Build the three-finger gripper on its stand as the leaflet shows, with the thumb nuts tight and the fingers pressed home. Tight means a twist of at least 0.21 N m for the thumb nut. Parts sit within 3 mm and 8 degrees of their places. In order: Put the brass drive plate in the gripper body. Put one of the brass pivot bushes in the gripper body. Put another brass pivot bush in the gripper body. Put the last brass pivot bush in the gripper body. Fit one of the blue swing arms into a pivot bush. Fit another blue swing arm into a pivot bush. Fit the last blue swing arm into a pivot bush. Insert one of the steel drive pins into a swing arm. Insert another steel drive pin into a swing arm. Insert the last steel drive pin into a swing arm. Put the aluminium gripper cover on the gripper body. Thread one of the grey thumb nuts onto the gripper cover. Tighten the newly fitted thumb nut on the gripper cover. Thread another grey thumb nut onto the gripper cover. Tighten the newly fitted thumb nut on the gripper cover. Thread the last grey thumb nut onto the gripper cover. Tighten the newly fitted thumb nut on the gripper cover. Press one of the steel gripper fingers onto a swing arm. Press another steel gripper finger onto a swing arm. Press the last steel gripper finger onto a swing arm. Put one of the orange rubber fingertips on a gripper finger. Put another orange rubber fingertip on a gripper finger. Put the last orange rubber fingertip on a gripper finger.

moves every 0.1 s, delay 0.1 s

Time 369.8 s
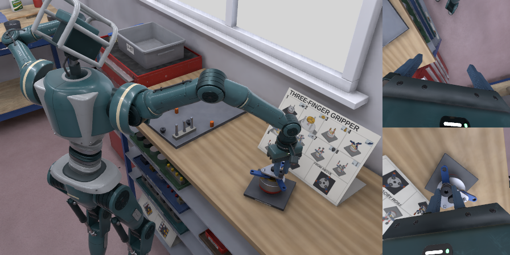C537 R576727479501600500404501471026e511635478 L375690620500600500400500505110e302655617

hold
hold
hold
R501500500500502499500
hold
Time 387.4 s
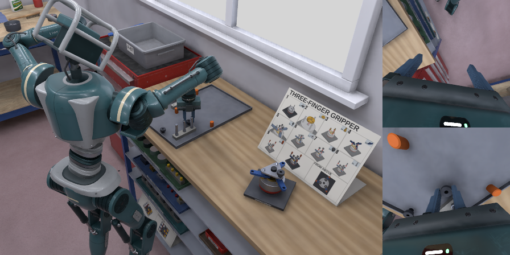C537 R493752596500600501600500507027e512653539 L375694620500600500400500505110e302659617

R499477500
R499469500
R500462500
R503457497500498500500
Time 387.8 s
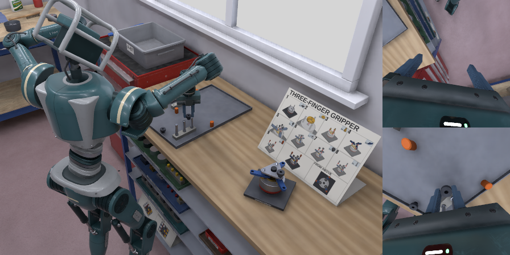C537 R492742596500600501600500507027e512648536 L375694620500600500400500505110e302659617

R507456492500497500500
R515464482500496500500e509491468
R523476472499496500500
R529488466499496501500
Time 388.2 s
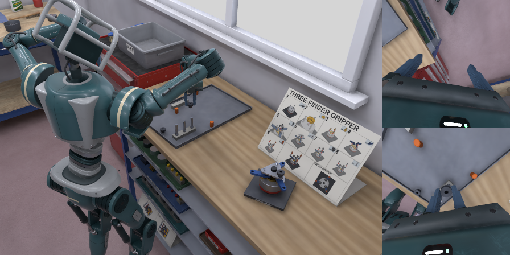C537 R496724592500600502599500511027e513641525 L375694620500600500400500505110e302658617

R531495464500496500500
R531497463500496500500
R531498462499495500500
R532498461499495499500e507524454
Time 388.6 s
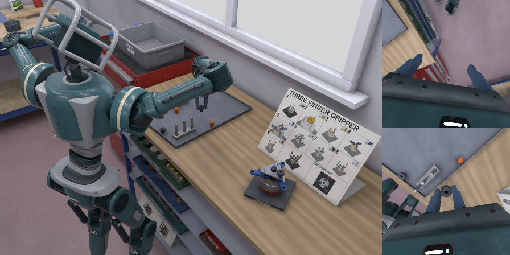C537 R509720576499600502599500517027e519644505 L375694620500600500400500505110e302658617

R533498461500496499500
R533499461500496500500
R532499462499496500500
R532498463499496499500
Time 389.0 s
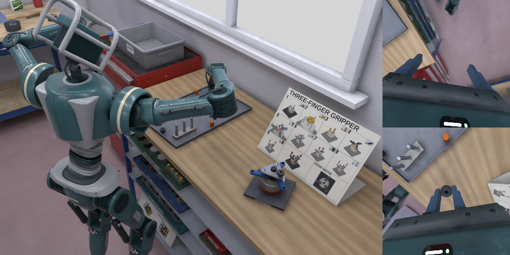C537 R523719559499600502597500524027e520657483 L375694620500600500400500505110e302659617

R532497463499496499500
R531497464499496500500
R531498464499495500500e492544485
R531498464499495499500
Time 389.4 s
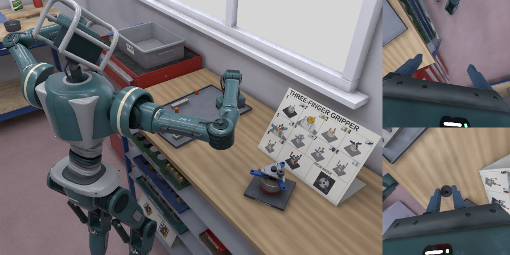C537 R536718543499600502595500531027e518678470 L375694620500600500400500505110e302659617

R531497462499496499500e491526490
R532497462499496499500e492514489
R533498462499496499500e494505490
R534498462499496499500e495499491
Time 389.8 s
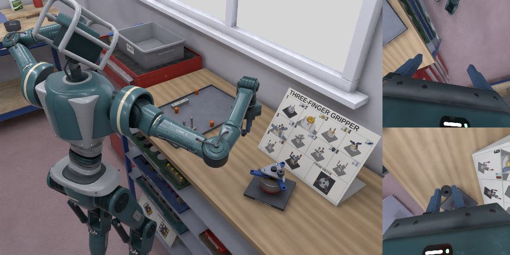C537 R550717526499600502593500538027e514691465 L375694620500600500400500505110e302658617

R534497463499496499500
R534496463499496500500
R533497463499496500500
R530499465
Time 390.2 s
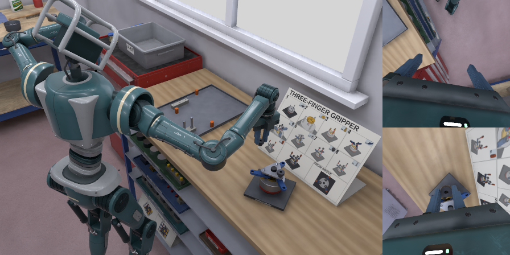C537 R564716510498600502590501544027e513691463 L375694620500600500400500505110e302658617

R526502469
R520509478
R513515487
R506513494
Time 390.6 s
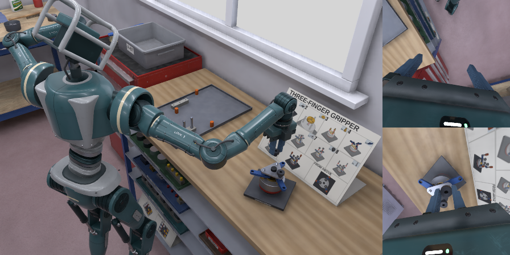C537 R575718497498600502589501545027e513690463 L375694620500600500400500505110e302658617

R502508498500500499500e498500496
R500504500
hold
hold
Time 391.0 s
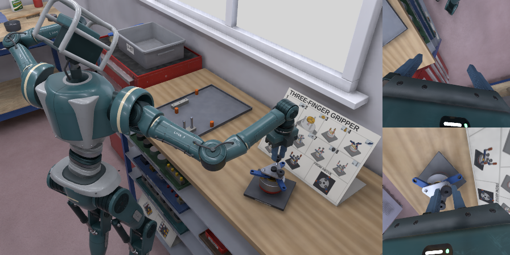C537 R576723495499600501589500545027e512690462 L375694620500600500400500505110e302659617

hold
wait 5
R500501500
R500502500
R500502500
